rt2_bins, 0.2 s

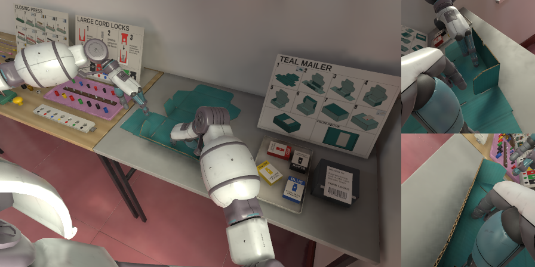R 600 -102 819, 17 -2 -98, 6 100 -1, 77, tips 21 -8 153, 21 124 154, 8 54 93. L 646 154 897, -1 -9 -100, 4 100 -9, 58, tips 22 -4 153, 22 -112 154, 8 -55 93. Base. Camera 110 -414 1548, 59 30 -74, 43 -90 -3

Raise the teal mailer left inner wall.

0 128 128 128 128 128 128 97 128 128 128 128 128 128 128 128 128 132 147 113 125 127 128 156 128 123 125 128 134 126 128 128 128 128 128 128
